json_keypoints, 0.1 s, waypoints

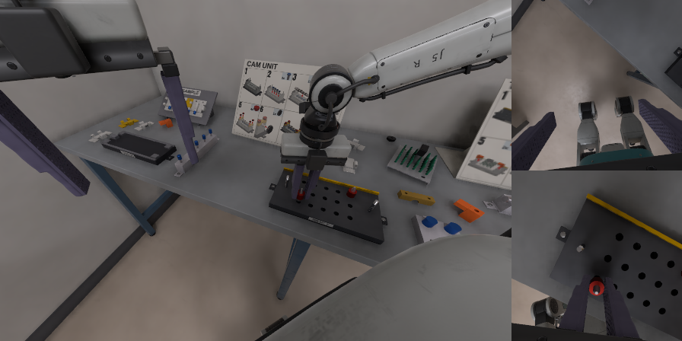R 353 -268 54, 0 0 -100, -49 -87 0, 21. L 371 31 249, 0 0 -100, 0 -100 0, 128. Base. Head -26 43. Camera 145 -36 404, 66 -32 -68, -44 -90 0
{"right": {"points": [353.0, -267.5, 174.4, 363.2, -249.9, 54.4, 343.1, -285.3, 54.4]}, "left": {"points": [371.1, 31.0, 368.5, 371.4, -43.3, 248.7, 370.8, 104.7, 248.3]}, "base": [0.0, 0.0, 0.000], "head": [-0.450, 0.749]}

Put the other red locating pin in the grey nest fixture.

{"right": {"points": [351.6, -267.9, 171.4, 356.7, -259.4, 51.4, 346.9, -276.8, 51.4]}, "left": {"points": [371.1, 31.1, 368.5, 371.5, -43.2, 248.7, 370.8, 104.8, 248.3]}, "base": [-0.2, 0.0, 0.000], "head": [-0.448, 0.749]}
